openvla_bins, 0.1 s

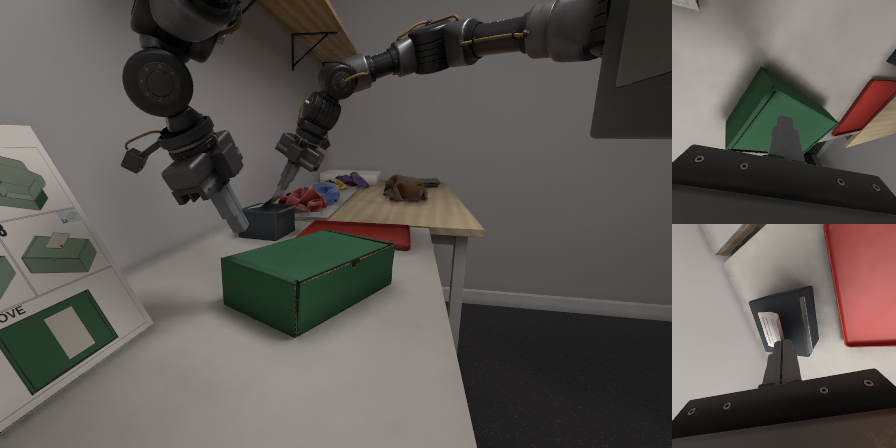R -136 -102 953, -49 81 34, 82 55 -14, 0. L -144 -2 541, 31 79 53, 19 -60 78, 0. Base. Camera 1052, 1 -97 -22

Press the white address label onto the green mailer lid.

124 117 122 128 128 128 0 128 128 128 128 128 128 0 128 128 128
